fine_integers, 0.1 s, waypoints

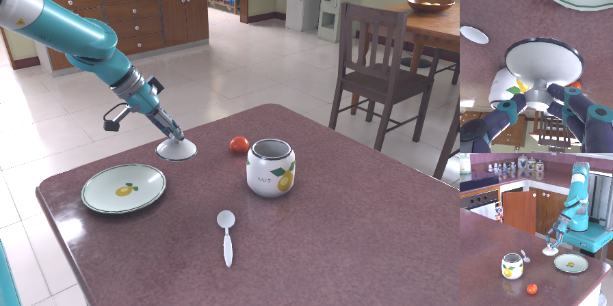R 526 113 146, 52 -17 -84, 12 98 -13, 18, tips 0 -16 122, 10 17 123, -10 16 123. Camera 219 -510 513, 49 70 -52, 81 -59 -2
52603,11280,14641,1070,25731,-2115,1788,0,-1602,12194,967,1691,12307,-967,1563,12258

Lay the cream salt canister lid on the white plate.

50168,12960,13517,953,25843,-1886,296,0,-373,11694,967,685,12008,-967,843,12044
